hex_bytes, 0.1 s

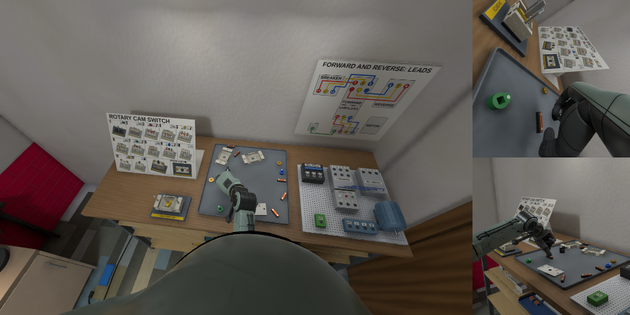R -27 810 455, 20 87 44, -74 -16 65, 18, tips 22 30 128, 23 82 130, 8 52 88, -13 48 78. Base. Camera 833, 0 79 61, 100 0 0

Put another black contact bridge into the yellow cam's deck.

8067F17F586185F8C9DD880E8337F180F7C77F58008017D38008117E4800800800
